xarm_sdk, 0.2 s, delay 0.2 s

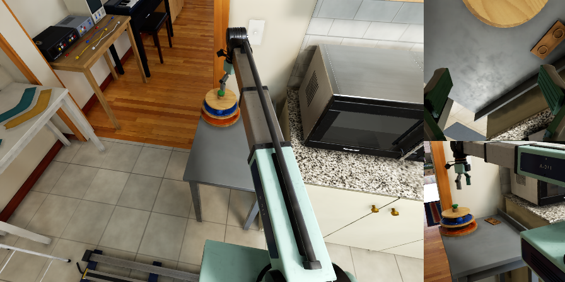R 825 223 277, 0 0 -100, 75 -66 0, 96. Camera 28 182 895, 59 10 -80, 17 -99 0
arm.set_servo_cartesian([825.3, 222.6, 277.2, -180.0, -0.3, 48.5])
arm.set_gripper_position(850)

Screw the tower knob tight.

arm.set_servo_cartesian([783.1, 194.2, 287.6, -179.7, 0.0, 55.2])
